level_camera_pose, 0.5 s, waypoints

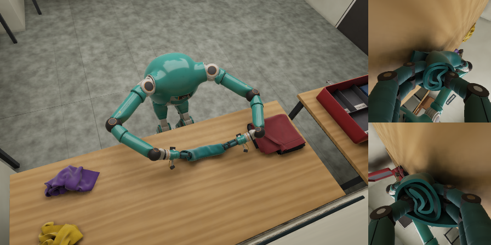R 137 1286 615, 87 44 22, -49 80 33, 15, tips 0 -21 146, 12 11 146, -12 11 147. L 351 1284 673, -86 44 -26, -25 -81 -53, 17, tips 0 21 146, 12 -12 146, -12 -13 147. Base. Camera 2130, 7 83 55, 100 -8 0
R534822404587544522451580533015t500500500i500500500m500500500 L588821418414544474475419447017t500500500i500500500m500500500 B500500500

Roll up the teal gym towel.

R535823401584551521449558563013t500501500i500499499m500498500 L588823416417550476487441420015t500498499i500501500m500501500
